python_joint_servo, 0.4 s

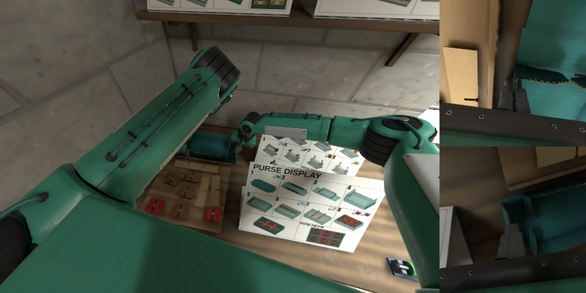R joints 88 8 -109 81 89 -57 70, 614 81 950, 9 21 -97, -7 98 21, 0. L joints 105 -18 146 100 87 38 19, 564 345 880, 7 -1 -100, 100 7 7, 2. Torso joints 738. Base. Head 17 49. Camera 132 24 1526, 63 19 -75, 29 -96 0
right.servo_j([1.542, 0.148, -1.911, 1.418, 1.562, -0.994, 1.230])
right.gripper.move(0.000)
left.servo_j([1.825, -0.315, 2.543, 1.739, 1.511, 0.655, 0.335])
left.gripper.move(0.002)
torso.move(0.738)
base.move(0.000, 0.000, 0.000)
head.move(0.299, 0.848)

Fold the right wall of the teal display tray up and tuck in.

right.servo_j([1.533, 0.137, -1.893, 1.405, 1.565, -0.984, 1.226])
right.gripper.move(0.068)
left.servo_j([1.821, -0.324, 2.539, 1.739, 1.506, 0.646, 0.343])
left.gripper.move(0.000)
head.move(0.301, 0.848)
